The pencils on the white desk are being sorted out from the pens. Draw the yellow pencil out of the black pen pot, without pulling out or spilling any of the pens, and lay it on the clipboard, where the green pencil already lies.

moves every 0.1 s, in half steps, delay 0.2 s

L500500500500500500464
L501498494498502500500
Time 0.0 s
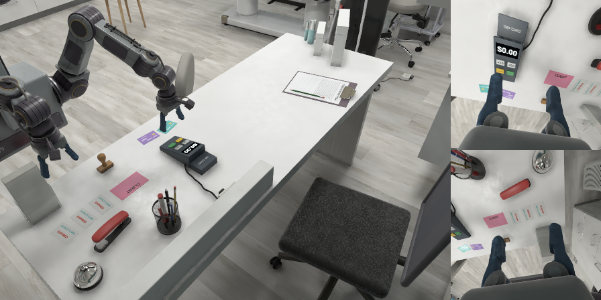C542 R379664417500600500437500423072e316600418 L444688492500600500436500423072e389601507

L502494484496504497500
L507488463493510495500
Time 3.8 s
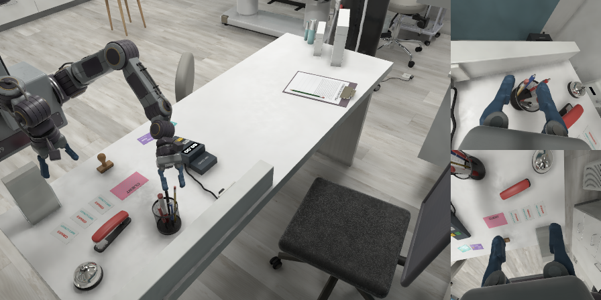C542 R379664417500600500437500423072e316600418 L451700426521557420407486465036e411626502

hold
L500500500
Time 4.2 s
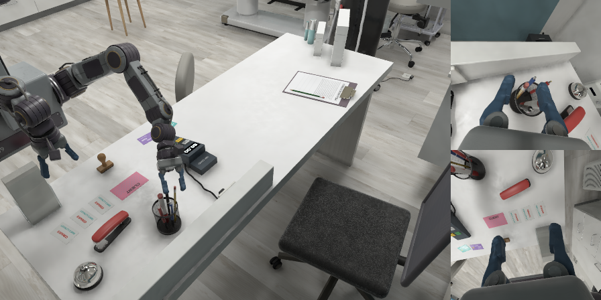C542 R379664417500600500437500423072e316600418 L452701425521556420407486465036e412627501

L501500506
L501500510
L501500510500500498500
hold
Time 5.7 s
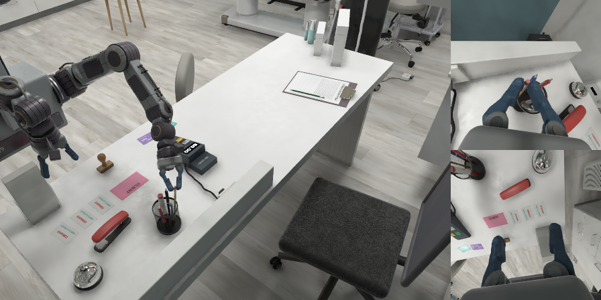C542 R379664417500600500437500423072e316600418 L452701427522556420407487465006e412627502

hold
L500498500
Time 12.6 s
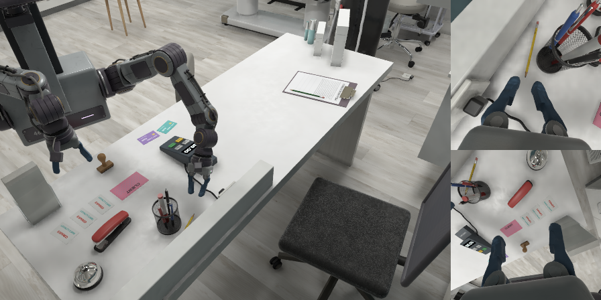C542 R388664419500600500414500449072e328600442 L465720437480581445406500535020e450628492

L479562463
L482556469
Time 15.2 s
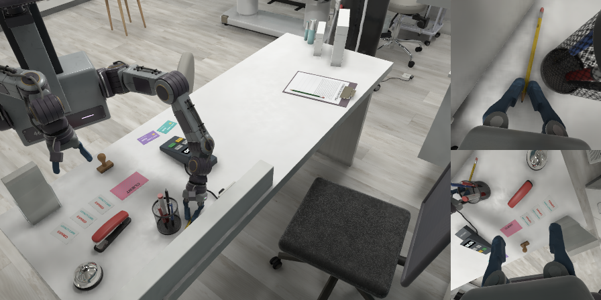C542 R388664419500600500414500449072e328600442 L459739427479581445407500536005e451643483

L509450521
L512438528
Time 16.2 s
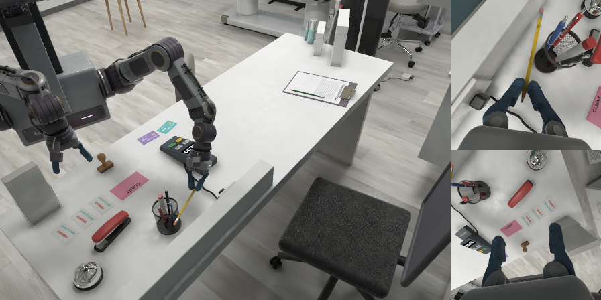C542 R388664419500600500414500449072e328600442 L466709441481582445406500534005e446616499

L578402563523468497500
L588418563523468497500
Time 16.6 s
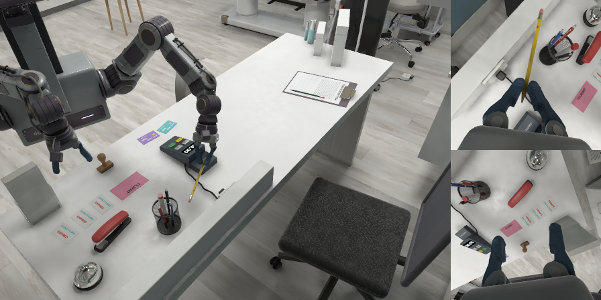C542 R388664419500600500414500449072e328600442 L476691451489587452402499519005e440607506

L566482535510482497500
L549492525508488497500
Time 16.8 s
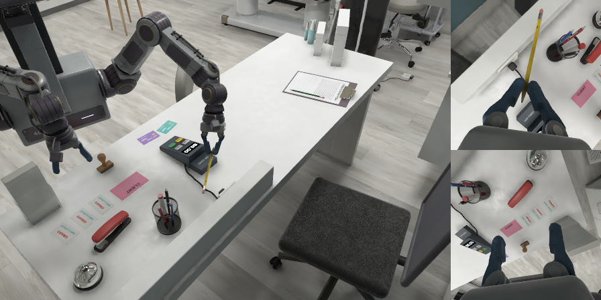C542 R388664419500600500414500449072e328600442 L483686455494589456401499512005e440607507

hold
L513500506
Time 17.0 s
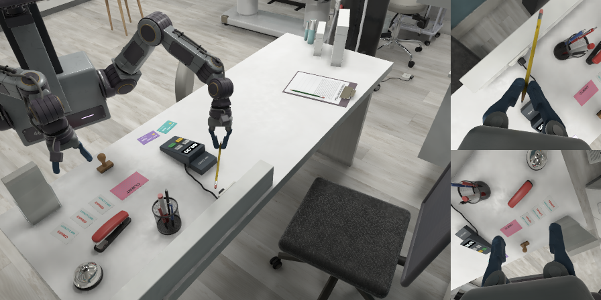C542 R388664419500600500414500449072e328600442 L489685458496591458400499507005e441608508

hold
L502500500
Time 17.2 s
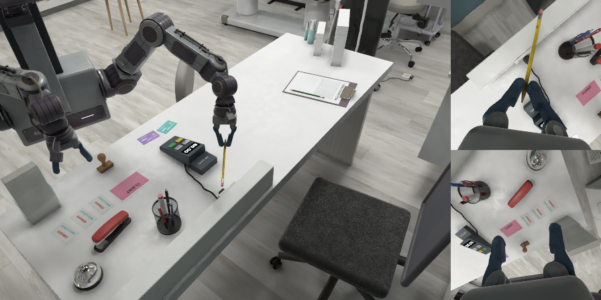C542 R388664419500600500414500449072e328600442 L491685459498591460400500505005e441608508

hold
hold
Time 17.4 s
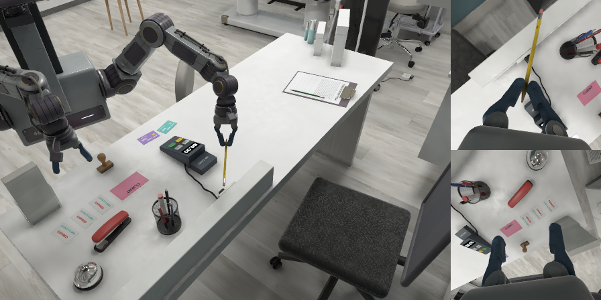C542 R388664419500600500414500449072e328600442 L491685459498592460400500505005e441608508

B501501502
B503507508
B506517517
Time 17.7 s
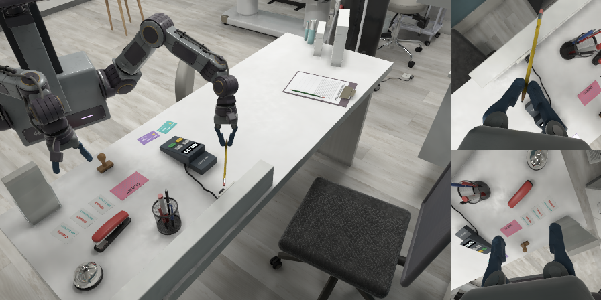C542 R388664419500600500414500449072e328600442 L491685459498592460400500505005e442608508

B509527526
B512536534
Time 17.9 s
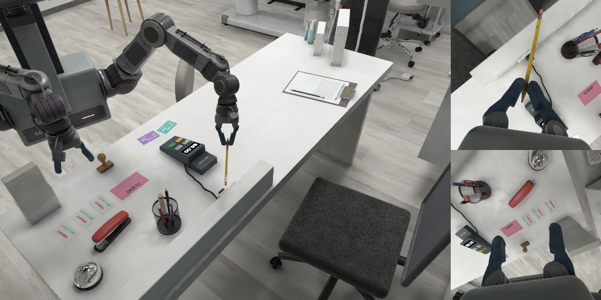C542 R392664420500600500415500447072e333600442 L495685463499592460400500503005e444608510

B514543542
B516550549
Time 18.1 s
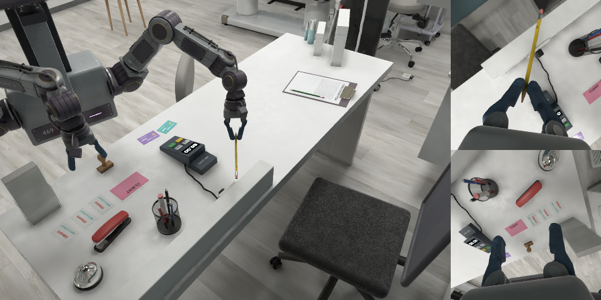C542 R407664425500600500419500442072e343600443 L507685474501592460400500496005e451608516

B518556555
B520561559
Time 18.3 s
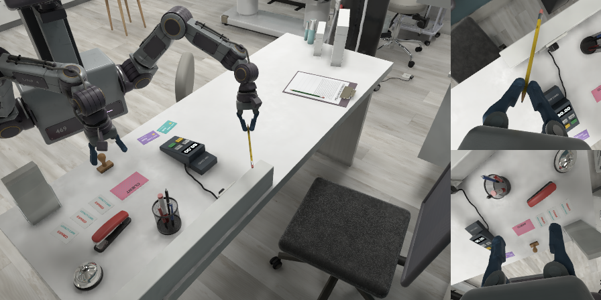C542 R423664433500600500423500436072e357600445 L519685489504592460401500489005e460608526

B520565563
B521568565
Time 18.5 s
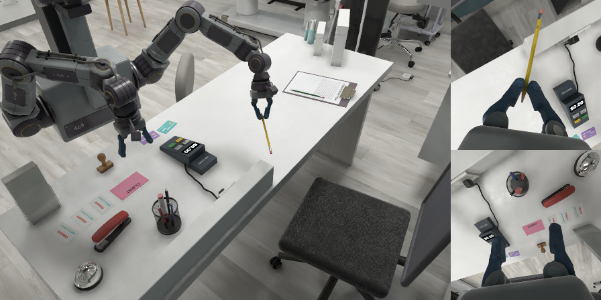C542 R438664440500600500427500431072e375600449 L530685502507591460402500483005e470608538

B521569567
B521569567
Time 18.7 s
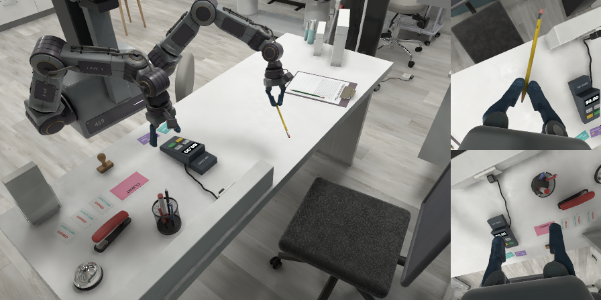C542 R457664452500600500434500425072e394600455 L543685523511591461404500473005e481608553

B520567565
B520565562
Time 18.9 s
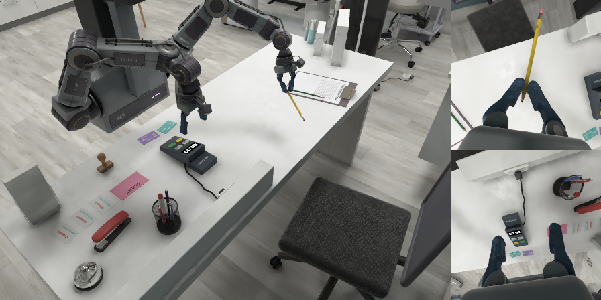C542 R481664471500600500444500417072e413600464 L558685551515591463408500462005e490608570

B519561559
B517555554
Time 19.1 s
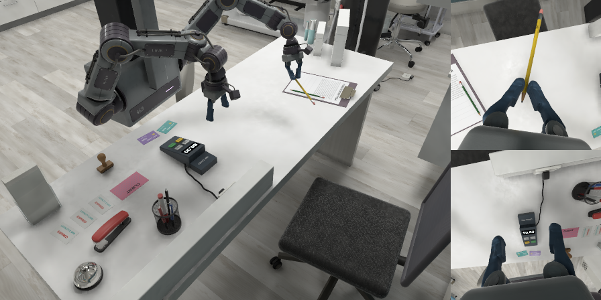C542 R493664483500600500450500414072e430600473 L564685568518591464410500456005e497608586

B515549548
B514542541
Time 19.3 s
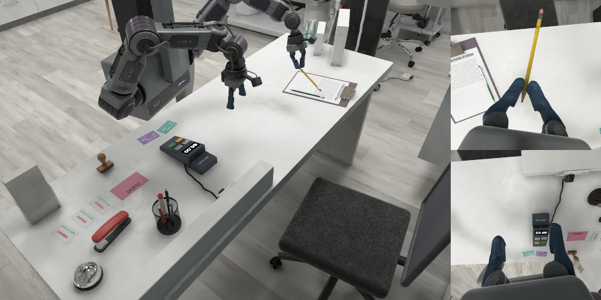C542 R506664497500600500457500410072e444600483 L570684589521591465414500449005e501608601

B512534534
B509525525
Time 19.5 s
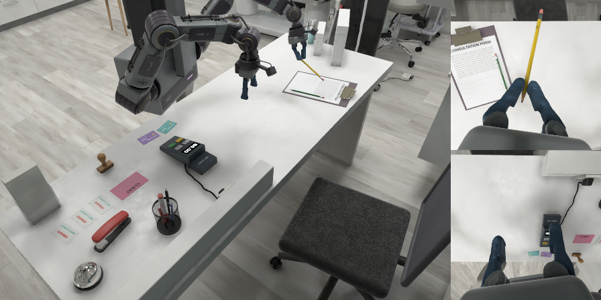C542 R515664510500600500463500407072e454600491 L573685605523592467418500443005e504608612

B506516516
hold
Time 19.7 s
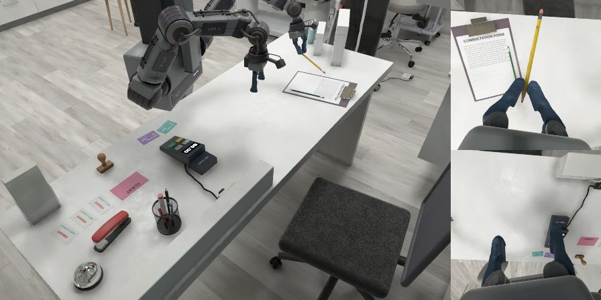C542 R521664518500600500466500406072e461600497 L575684615524591468420500440005e506608620

hold
hold
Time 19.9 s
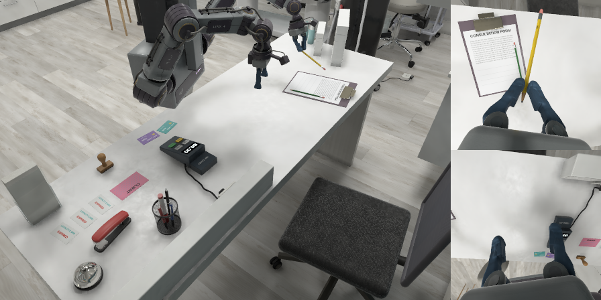C542 R523664520500600500468500405072e463600499 L576684618525592468421500439005e506608622

hold
hold
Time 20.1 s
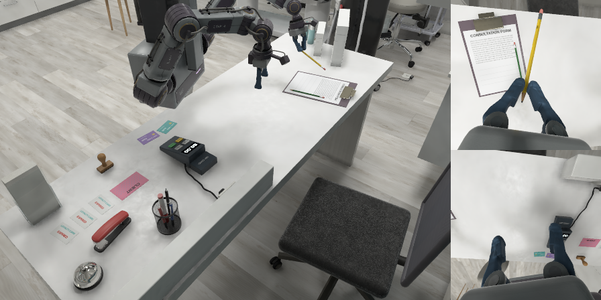C542 R522664519500600500467500405072e462600498 L575685617524592468421500439005e506608622

hold
hold
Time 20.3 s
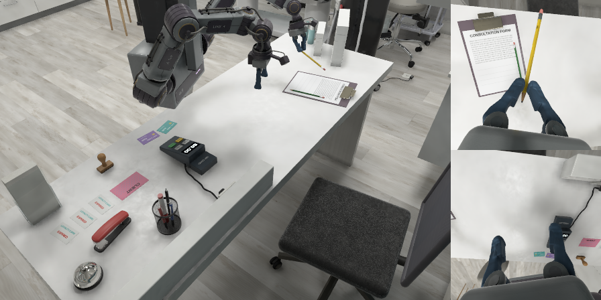C542 R522664519500600500467500405072e462600498 L576685617524592468421500439005e506608622

L503512505498496498500
L507526511496492497500
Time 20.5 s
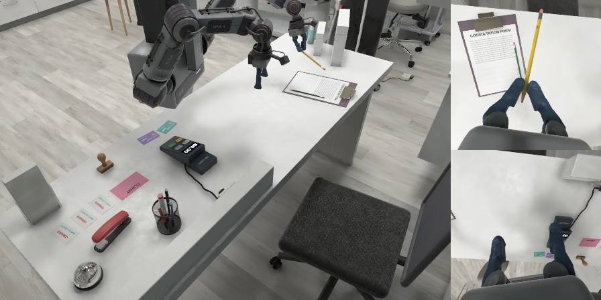C542 R522664519500600500467500405072e462600498 L575685617524592468421500439005e506608622

L515554520495482493500
L523576527493474491500
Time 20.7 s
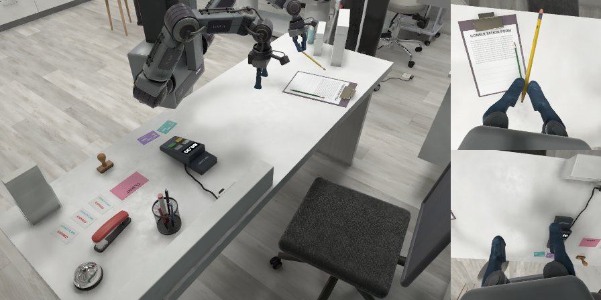C542 R522664519500600500467500405072e462600498 L576687618526591468422500437005e507609622

L527602536490466486500
L529618540488460484500
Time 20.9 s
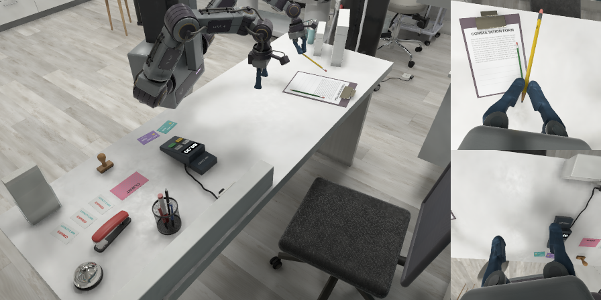C542 R522664520500600500467500405072e462600498 L578693620530590468427500432005e509612624

L529628540486458482500
L525632538488458482500
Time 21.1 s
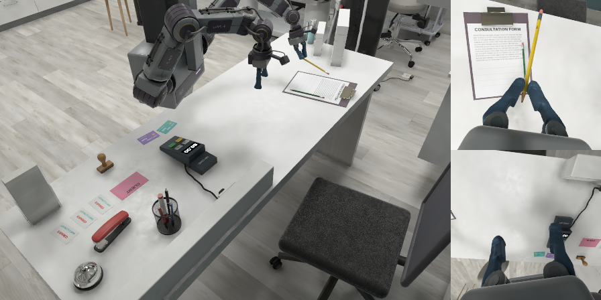C542 R522664519500600500467500405072e462600498 L580701623536588468433500426005e512617627

L520628531490462485500
L515620524492470487500
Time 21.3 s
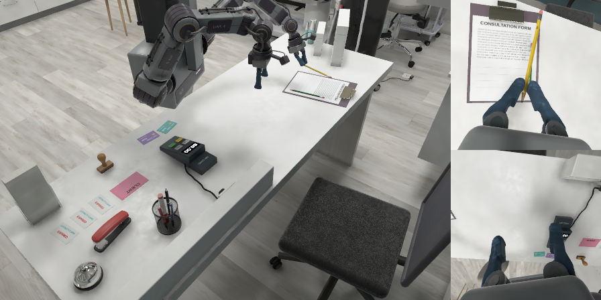C542 R522664520500600500467500405072e462600498 L582711625543585469442500419005e515624630

L508604515495480491500
L505586511
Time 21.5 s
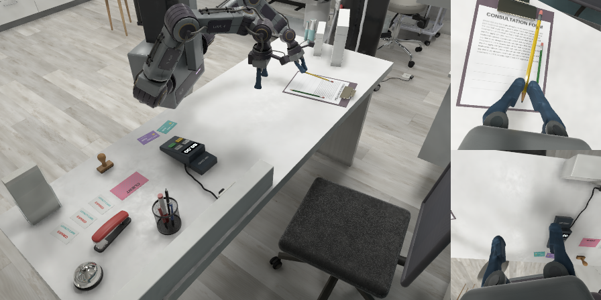C542 R522664520500600500467500405072e462600498 L584721628549582471449500414005e518631633

L501566506
L501550504
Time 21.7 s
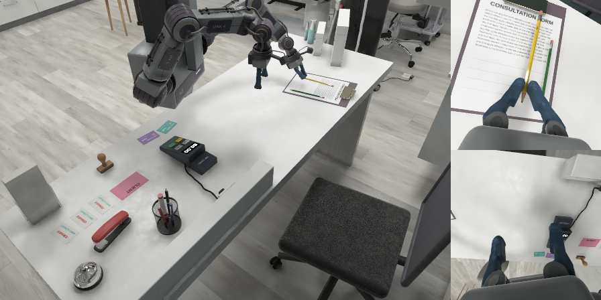C542 R522664520500600500467500405072e462600498 L585731629551581472453500412005e520637634

L500536502
L500526500
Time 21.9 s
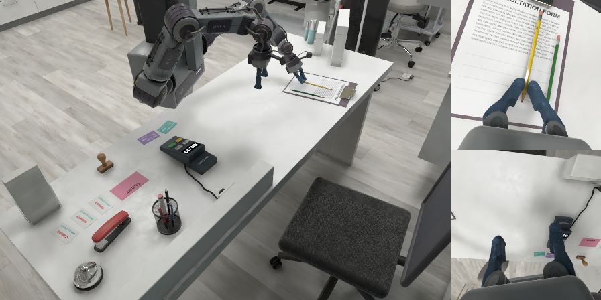C542 R522664520500600500467500405072e462600498 L585734629552581473453500412005e521641634

L500516500
hold
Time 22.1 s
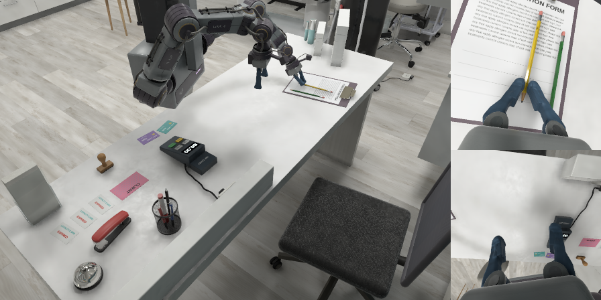C542 R522664520500600500467500405072e462600498 L585737629552581473453500412005e521643634

hold
L500500500
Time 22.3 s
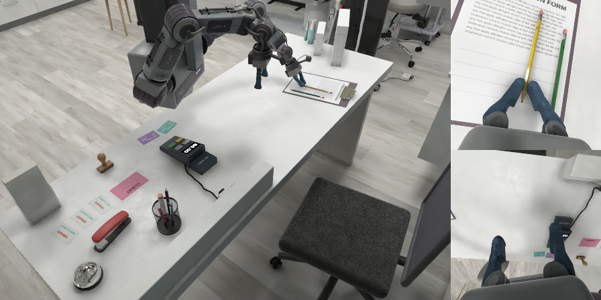C542 R522664519500600500467500405072e462600498 L585737629552581473453500412005e522644634

hold
hold
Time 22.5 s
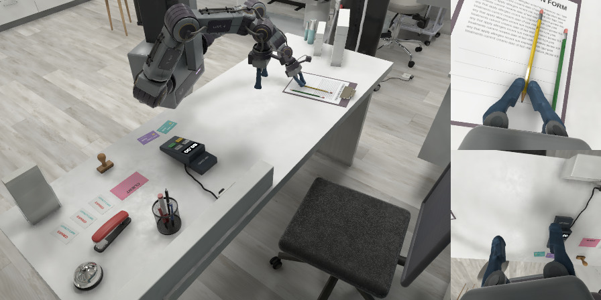C542 R522664520500600500467500405072e462600498 L585737629552581473453500412005e522644634

hold
L500500500500500500530
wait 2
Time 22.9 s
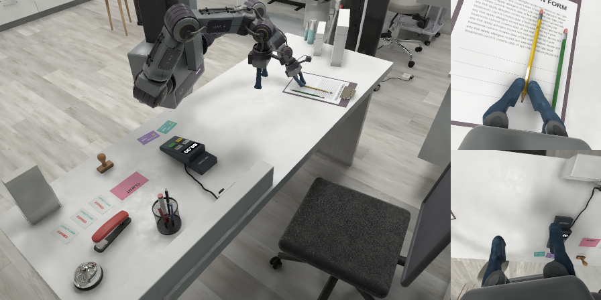C542 R522664520500600500467500405072e462600498 L585737629552581473453500412005e522644634

hold
hold
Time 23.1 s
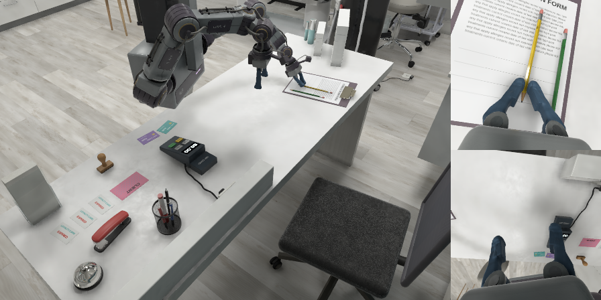C542 R522664519500600500467500405072e462600498 L585737629552581473453500412011e522644634

hold
hold
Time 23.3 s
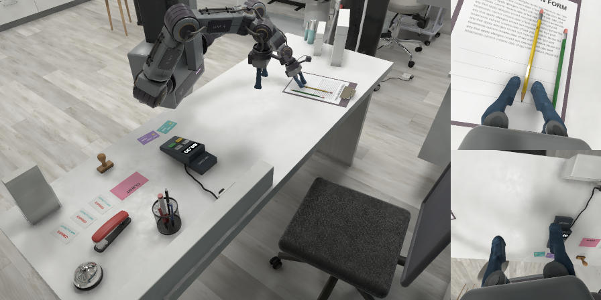C542 R522664519500600500467500405072e462600498 L585737629552581473453500412028e522644634

hold
hold
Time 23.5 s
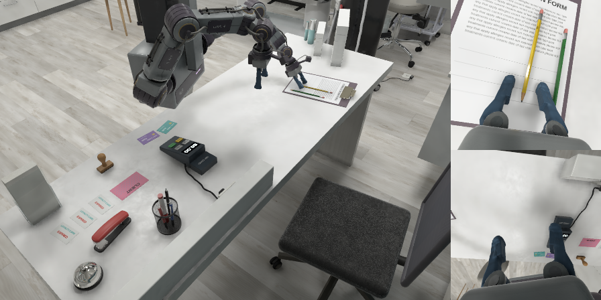C542 R522664519500600500467500405072e462600498 L585737629552581473453500412036e522644634

L500492500
L500482500
L498464500
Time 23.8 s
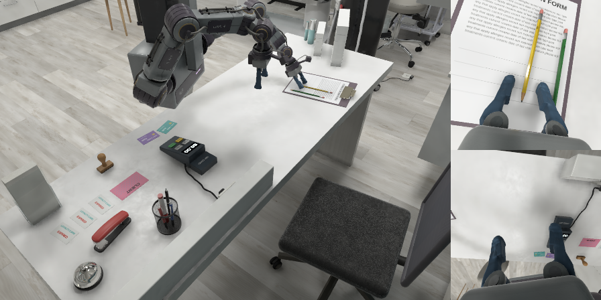C542 R522664519500600500467500405072e462600498 L585737629552581473453500411036e522644634

L498448502
L496428501
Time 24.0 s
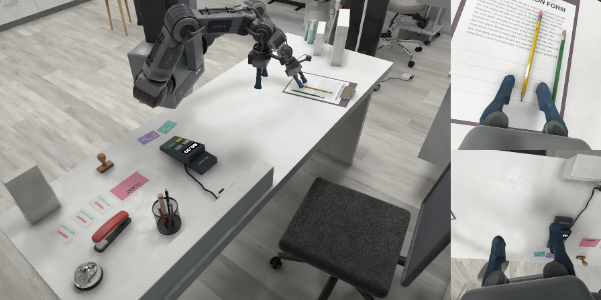C542 R522664519500600500467500405072e462600498 L584735629552581473453500411036e521642634

L491414505
L487400508
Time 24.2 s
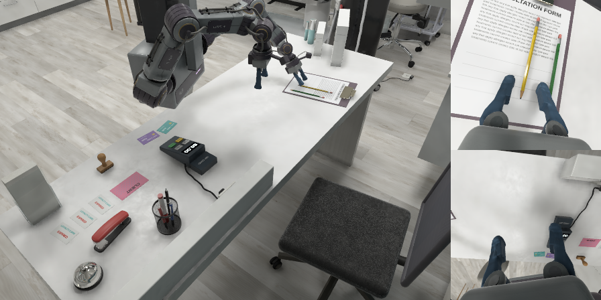C542 R522664519500600500467500405072e462600498 L584730629552581473453500412036e520637634

L483394510
L480402511
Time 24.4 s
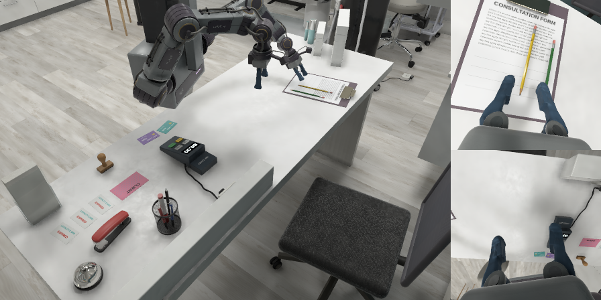C542 R522664519500600500467500405072e462600498 L583720630552581473453500411036e517631634

L481416509
L485436508
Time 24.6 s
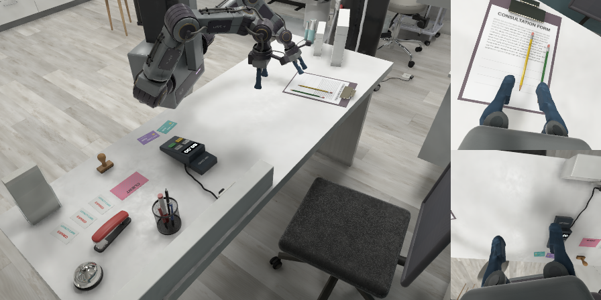C542 R522664519500600500467500405072e462600498 L581712631552581473454500411036e513624634

L489454507
L494474503
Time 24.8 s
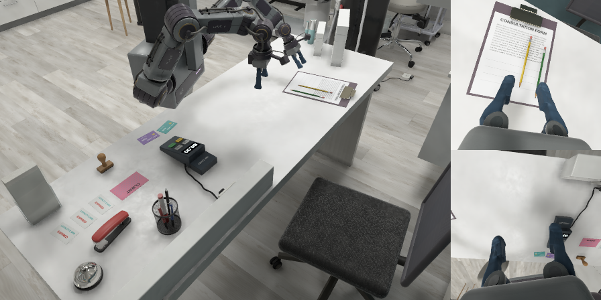C542 R522664520500600500467500405072e462600498 L580707631552581473454500411036e510620633

hold
hold
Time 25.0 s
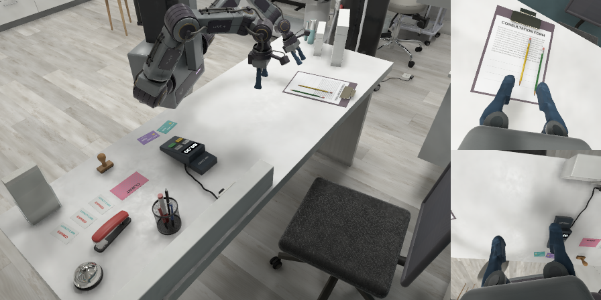C542 R522664520500600500467500405072e462600498 L579705632552581473453500411036e509618633

hold
hold
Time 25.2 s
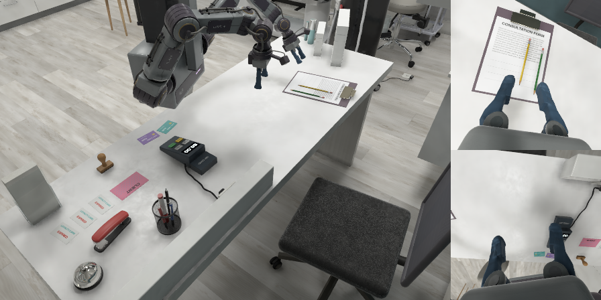C542 R522664519500600500467500405072e462600498 L579704632552581473453500411036e509617633

hold
hold
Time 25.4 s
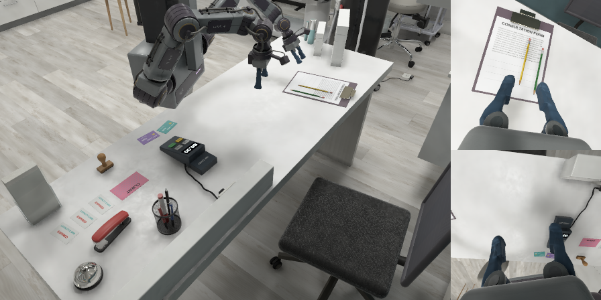C542 R522664520500600500467500405072e462600498 L579704632552581473453500412036e509617633

hold
hold
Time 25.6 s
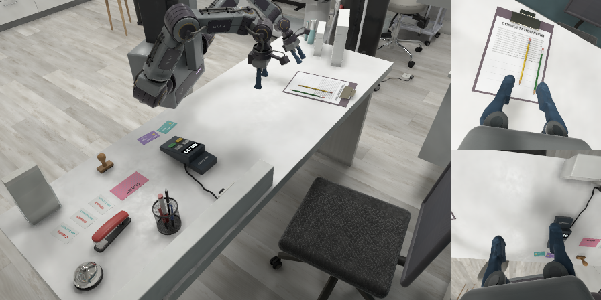C542 R522664520500600500467500405072e462600498 L579704632552581473453500412036e509617633

hold
hold
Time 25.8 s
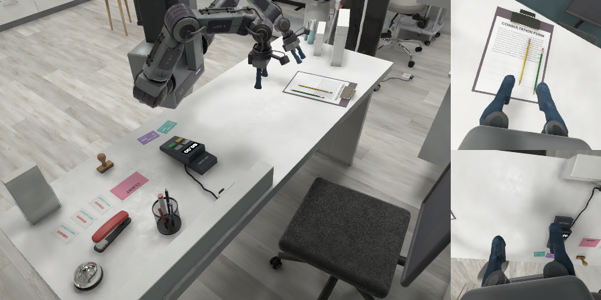C542 R522664520500600500467500405072e462600498 L579704632552581473453500412036e509617633

done
